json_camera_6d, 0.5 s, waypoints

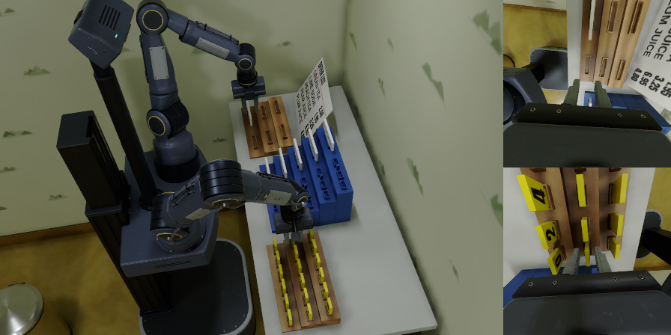R 129 220 1526, 8 65 75, -99 16 -3, 29. L -3 -210 1755, 8 65 75, 99 -15 3, 28. Base. Camera 1370, -8 -65 -75
{"right": {"position": [0.129, 0.220, 1.526], "rotation": [0.140, 0.742, -0.655, -0.987, 0.159, -0.031], "gripper": 0.029}, "left": {"position": [-0.003, -0.210, 1.755], "rotation": [-0.134, -0.743, 0.655, 0.988, -0.152, 0.030], "gripper": 0.028}, "base": [0.000, 0.000, 0.000]}

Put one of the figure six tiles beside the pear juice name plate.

{"right": {"position": [0.129, 0.220, 1.526], "rotation": [0.140, 0.742, -0.655, -0.987, 0.160, -0.030], "gripper": 0.000}, "left": {"position": [-0.003, -0.210, 1.755], "rotation": [-0.134, -0.744, 0.655, 0.988, -0.152, 0.030], "gripper": 0.028}, "base": [0.000, 0.000, 0.000]}
